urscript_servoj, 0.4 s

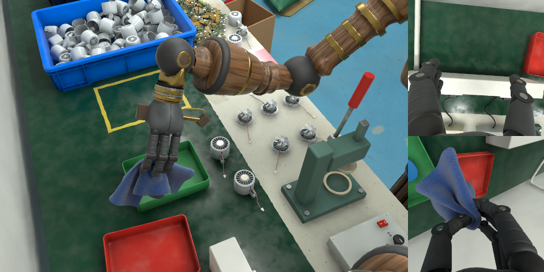R joints 38 8 83 34 -93 -78, 722 -195 210, 42 44 -79, -1 88 48, 5, tips 0 -13 144, 23 -4 143, 0 9 148, -23 -4 145. L joints 40 0 90 0 -107 90, 698 237 230, 39 0 -92, 0 -100 0, 126, tips 0 76 145, 23 -74 147, 0 -74 147, -23 -74 147. Torso joints 745. Camera 800 284 857, -24 -61 -76, -92 39 -2
servoj([0.6662, 0.1393, 1.4407, 0.5906, -1.6233, -1.3531]) # right
rq_move(245) # right
set_thumb([0.000, -0.013, 0.144]) # right
set_index([0.023, -0.004, 0.143]) # right
set_middle([0.000, 0.009, 0.148]) # right
set_ring([-0.023, -0.004, 0.145]) # right
servoj([0.6936, 0.0007, 1.5668, 0.0018, -1.8609, 1.5717]) # left
rq_move(0) # left
set_thumb([0.000, 0.076, 0.145]) # left
set_index([0.023, -0.074, 0.147]) # left
set_middle([0.000, -0.074, 0.147]) # left
set_ring([-0.023, -0.074, 0.147]) # left
set_torso([0.745])

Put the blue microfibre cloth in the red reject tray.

servoj([0.7441, -0.0205, 1.2648, 0.5001, -1.4363, -1.3683]) # right
rq_move(255) # right
set_thumb([0.000, 0.012, 0.129]) # right
set_index([0.023, -0.010, 0.139]) # right
set_middle([0.000, -0.011, 0.138]) # right
set_ring([-0.023, -0.015, 0.138]) # right
